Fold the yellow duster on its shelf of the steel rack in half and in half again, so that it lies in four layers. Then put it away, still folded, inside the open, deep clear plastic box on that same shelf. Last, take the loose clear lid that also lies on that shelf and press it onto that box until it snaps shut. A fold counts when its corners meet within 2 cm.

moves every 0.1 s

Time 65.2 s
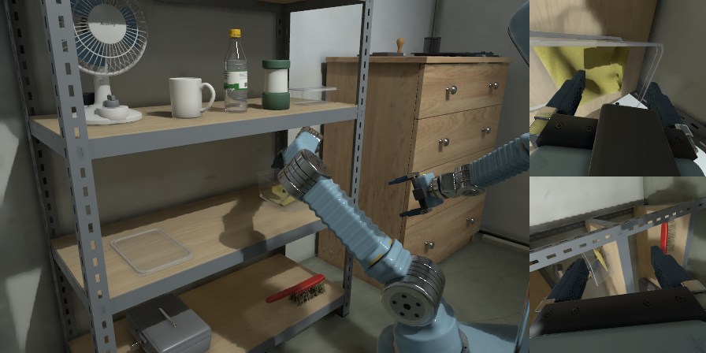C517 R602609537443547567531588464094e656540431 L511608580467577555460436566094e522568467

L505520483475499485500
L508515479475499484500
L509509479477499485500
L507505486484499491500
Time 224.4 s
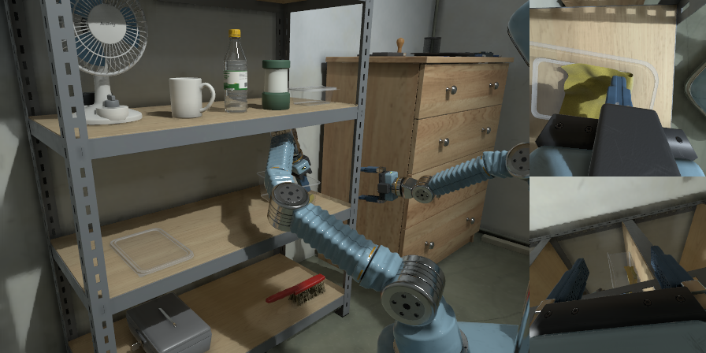C517 R584611584424512564509599492094e671567489 L533613567535590527548507413000e513593479

L494486499505500503500
hold
hold
hold
L488497503501499495500
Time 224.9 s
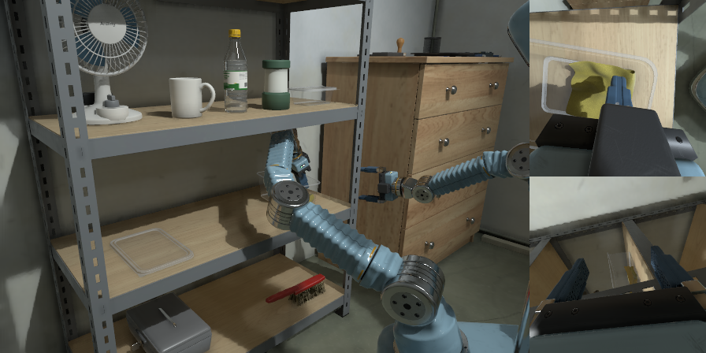C517 R584611584424512564509599492094e671567489 L532611567534589529548510413000e512591477

L476496508502498490500
L469496510502497488500
L471495510502497488500
L475495508502498490500
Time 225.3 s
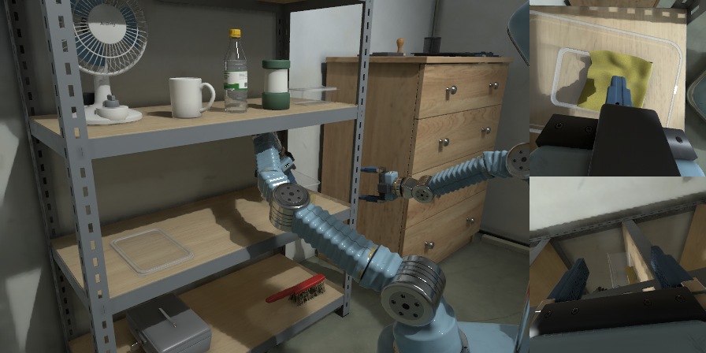C517 R584611584424512564509599492094e671567489 L521610571546582533552505415000e514594482

L481497507501499493500
L484497506501499495500
L486497505501498495500
L492497502e528494523
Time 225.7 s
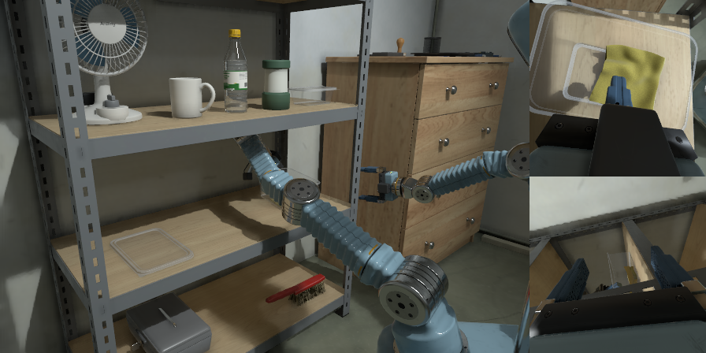C517 R584611584424512564509599492094e671567489 L514609573554577535554501416000e523593491

L499498500500500499500
hold
hold
hold
